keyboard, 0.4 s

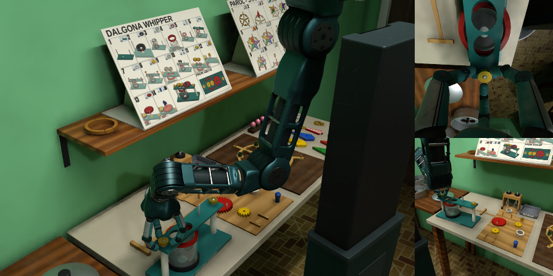R -116 757 898, 0 100 0, 41 0 -91, 36, tips 0 -27 152, 23 13 152, -23 13 152. Base. Camera 1698, 0 45 89, 100 0 0

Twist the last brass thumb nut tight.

> d1 r1 w1 q26
